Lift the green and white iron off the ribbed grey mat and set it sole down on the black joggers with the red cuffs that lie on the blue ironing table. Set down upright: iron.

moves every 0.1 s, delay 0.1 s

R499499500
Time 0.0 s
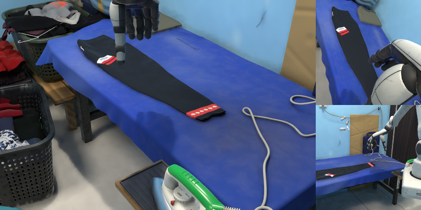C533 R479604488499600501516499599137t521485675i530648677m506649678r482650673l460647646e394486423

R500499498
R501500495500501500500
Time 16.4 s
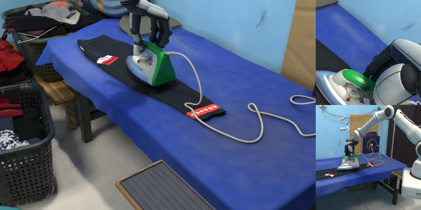C533 R491634554500600502576499565025t521543676i529589679m505589678r483588672l460584655e406516464

R499496499
R499496498
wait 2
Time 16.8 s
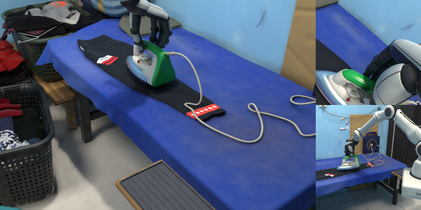C533 R491634554500600502576499565025t521543676i529589679m505589678r483588672l460584655e406516464

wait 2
R498499500
R498501500
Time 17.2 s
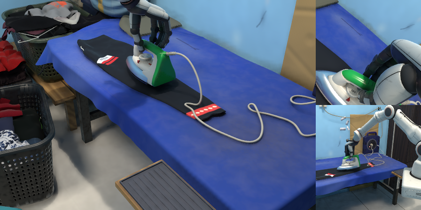C533 R491634554500600502576499565025t521543676i529589679m505589678r483588672l460584655e406516464

R499501499
R499500499
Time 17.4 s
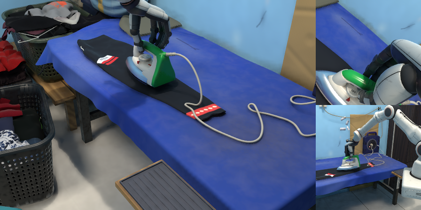C533 R490635554500600502576499565025t521543676i529589679m505589678r483588672l460584655e406516464

R499501499
R499502499
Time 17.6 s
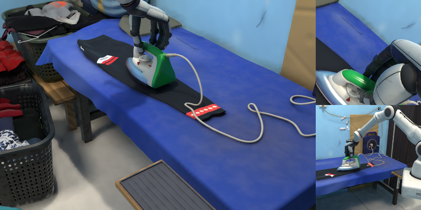C533 R491636554500600502576499565025t521543676i529589679m505589678r483588672l460584655e406516464

R499501499
R499500500
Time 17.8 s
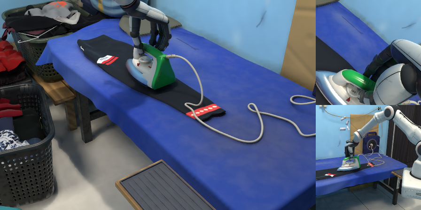C533 R490637554500600502576499565025t521543676i529589679m505589678r483588672l460584655e407517464

R499500500
R499499499
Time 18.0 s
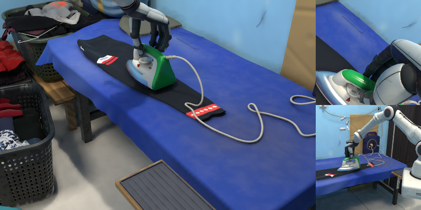C533 R490638554500600502576499565025t521543676i529589679m505589678r483588672l460584655e407518465

R499498499
R499498499
